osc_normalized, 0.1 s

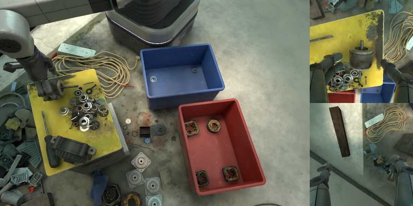R 691 -394 675, 0 0 -100, 0 100 0, 126, tips 0 -75 146, 12 74 147, -12 74 147. L 770 139 437, 0 0 -100, -70 -71 0, 83, tips 0 51 146, 12 -49 147, -12 -49 147. Camera 850 593 1037, -36 -21 -91, -59 81 4

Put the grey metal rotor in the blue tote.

[0.000, 0.000, 0.000, 0.000, 0.000, 0.000, -1.00, 0.000, 0.000, 0.000, 0.000, 0.000, 0.000, 0.000, 0.000, 0.000, 0.001, 0.001, -0.047, 0.000, 0.000, 0.000, -0.33, 0.000, 0.000, 0.000, 0.000, 0.000, 0.000, 0.000, 0.000, 0.000]
